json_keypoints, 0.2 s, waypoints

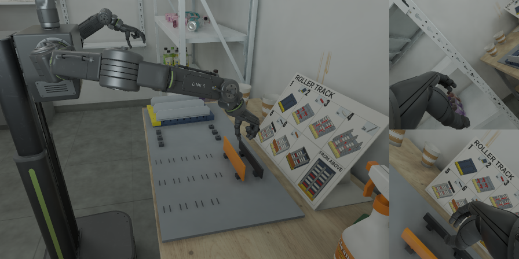R 632 -391 106, -3 2 -100, 100 4 -3, 23, tips 12 21 105, 20 57 105, 5 58 105, -8 33 56, -18 33 50. L 378 434 279, 30 0 -95, -95 1 -31, 63, tips 12 -1 104, 20 -77 105, 5 -77 106, -8 -34 56, -18 -33 50. Base. Camera 252 -1100 541, 25 85 -46, 96 -28 0
{"right": {"points": [635.0, -394.0, 225.5, 609.8, -392.3, 106.2, 653.2, -390.7, 104.9], "thumb": [12.1, 21.3, 104.6], "index": [20.3, 57.1, 105.0], "middle": [5.3, 57.7, 105.0], "ring": [-8.4, 33.5, 55.5], "little": [-18.4, 32.9, 49.5]}, "left": {"points": [341.6, 435.0, 393.4, 338.7, 435.0, 266.5, 417.7, 434.0, 291.8], "thumb": [12.5, -1.3, 104.4], "index": [20.2, -76.8, 105.5], "middle": [4.9, -76.9, 105.6], "ring": [-8.1, -34.1, 55.9], "little": [-18.2, -32.8, 50.3]}, "base": [0.0, 0.0, 0.000]}

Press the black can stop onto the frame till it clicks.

{"right": {"points": [645.2, -435.2, 205.0, 619.7, -432.7, 85.7, 663.2, -435.4, 84.4], "thumb": [12.2, 21.9, 104.7], "index": [20.3, 57.2, 105.0], "middle": [5.2, 57.7, 105.0], "ring": [-8.4, 33.4, 55.5], "little": [-18.1, 32.9, 49.3]}, "left": {"points": [341.6, 435.3, 393.3, 338.6, 435.1, 266.4, 417.7, 434.2, 291.7], "thumb": [12.5, -0.8, 104.4], "index": [20.2, -77.6, 105.4], "middle": [4.9, -77.1, 105.6], "ring": [-8.1, -34.1, 55.4], "little": [-18.1, -32.9, 50.4]}}
